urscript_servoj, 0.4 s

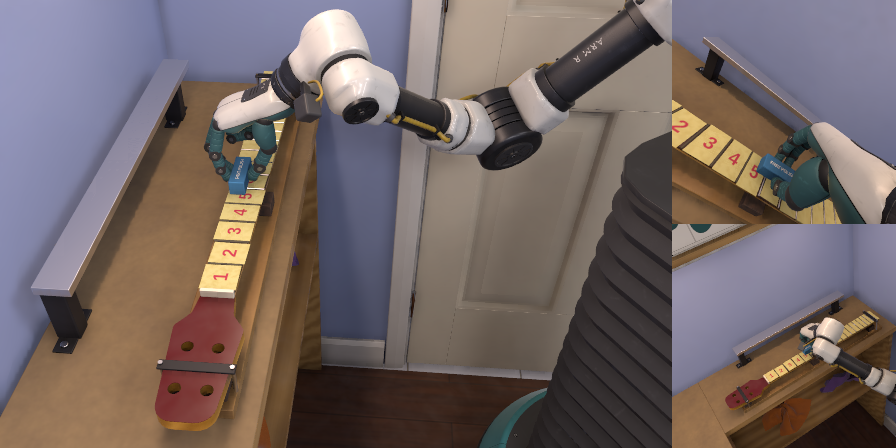R joints 28 25 101 1 -87 32, 549 -428 65, 12 -7 -99, 81 -56 14, 17, tips 15 31 124, 25 62 125, 7 63 125, -10 43 56, -22 42 51. Torso joints 317. Base. Camera 800 279 617, -37 -65 -66, -87 50 0
servoj([0.4877, 0.4365, 1.7628, 0.0140, -1.5255, 0.5649])
rq_move(210)
set_thumb([0.015, 0.031, 0.124])
set_index([0.025, 0.062, 0.125])
set_middle([0.007, 0.063, 0.125])
set_ring([-0.010, 0.043, 0.056])
set_little([-0.022, 0.042, 0.051])
set_torso([0.317])
set_base([0.000, 0.000, 0.0000])

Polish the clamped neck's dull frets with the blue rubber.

servoj([0.4123, 0.4298, 1.8850, 0.0038, -1.5867, 0.5945])
rq_move(250)
set_thumb([0.017, 0.049, 0.117])
set_index([0.023, 0.054, 0.122])
set_middle([0.006, 0.054, 0.122])
set_little([-0.022, 0.042, 0.050])
set_base([0.000, 0.000, 0.0004])
